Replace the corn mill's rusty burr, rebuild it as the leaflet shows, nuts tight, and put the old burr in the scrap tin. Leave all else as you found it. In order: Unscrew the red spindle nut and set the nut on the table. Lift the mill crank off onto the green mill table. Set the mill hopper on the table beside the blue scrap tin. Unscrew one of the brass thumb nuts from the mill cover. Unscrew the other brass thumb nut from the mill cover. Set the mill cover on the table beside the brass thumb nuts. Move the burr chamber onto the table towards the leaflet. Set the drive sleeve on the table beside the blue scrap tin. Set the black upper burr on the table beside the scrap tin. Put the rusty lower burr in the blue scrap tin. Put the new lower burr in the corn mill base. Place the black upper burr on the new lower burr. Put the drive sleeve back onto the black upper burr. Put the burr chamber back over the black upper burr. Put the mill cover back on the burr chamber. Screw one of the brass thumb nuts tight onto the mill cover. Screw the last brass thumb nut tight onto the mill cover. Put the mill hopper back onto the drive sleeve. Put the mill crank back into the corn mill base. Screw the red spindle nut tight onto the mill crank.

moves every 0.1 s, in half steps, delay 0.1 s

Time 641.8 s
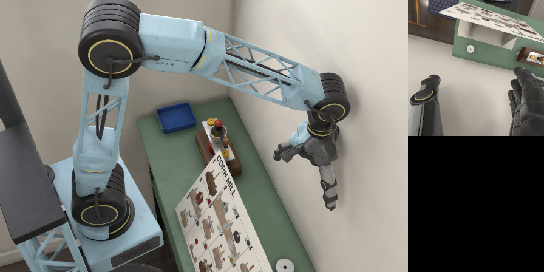C551 R561767437499600500451500587152t500408676i530590678m500590678r470590678e455653432

hold
Ri500503499r500503499
Ri500513494r500513494
Ri500520490r500520490
Ri500527483r500527483
Ri500521485r500521485
Ri500514489r500514489
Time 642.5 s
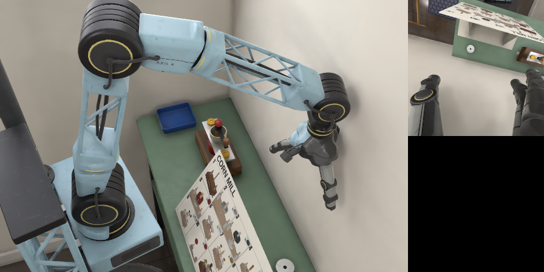C551 R561767437499600500451500587152t500407676i530615665m500590678r470615665e455653432

Ri500507494r500507494
hold
hold
R492504511t500504500m500497500
R482512529t500507500m500493500
R468522554500502500500t500510500m500490500
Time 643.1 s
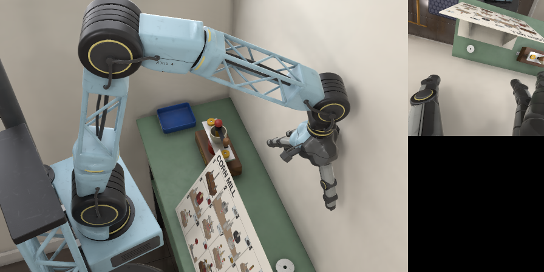C551 R561767438499600500451500587152t500408676i530625657m500589678r470625657e455653432

R457532573500504500500t500510499m500490499
R449538584500506500500t500510499m500490499
R447540587500506500500t500508500m500490500
R447538587502506501500t500506500m500490500
R447540587502506501500t500506500m500490500
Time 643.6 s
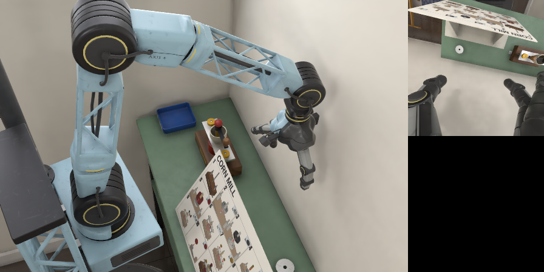C551 R550775455500600499454501589126t500423676i530625657m500573678r470625657e451652434

R447540587503508500500t500507500m500489500
R448540588503508500500t500508500m500489500
R448540588502506501500t500508500m500489500
R447542587502506501500t500508500m500489500
R448540588501508498500t500509499m500489500
